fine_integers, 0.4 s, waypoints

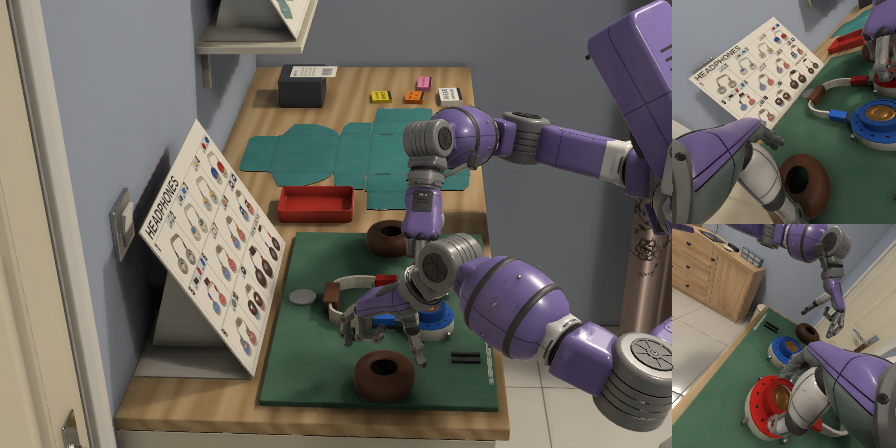R 517 -56 58, -1 1 -100, 13 99 1, 47, tips 14 14 124, 24 76 125, 7 77 125, -11 44 55. L 584 216 80, 3 -1 -100, -89 45 -3, 96, tips 15 12 123, 23 -104 125, 7 -106 125, -10 -41 66. Base. Camera 537 1467 988, 8 -87 -48, -100 -8 -3
51698,-5639,5812,-1963,-31236,-120,4712,1440,1410,12449,2396,7584,12542,662,7660,12493,-1075,4358,5521,58384,21594,8030,-16330,26632,-385,9600,1533,1227,12296,2315,-10416,12484,661,-10608,12539,-990,-4056,6581,0,0,0

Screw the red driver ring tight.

51766,-5845,5691,-6520,-30623,-94,3264,1589,3012,12252,2250,6676,12418,629,6819,12300,-1080,4368,5524,58393,21568,8043,-16329,26627,-373,9600,1521,1279,12358,2322,-10620,12467,666,-10627,12536,-995,-4093,6566,0,5,-1
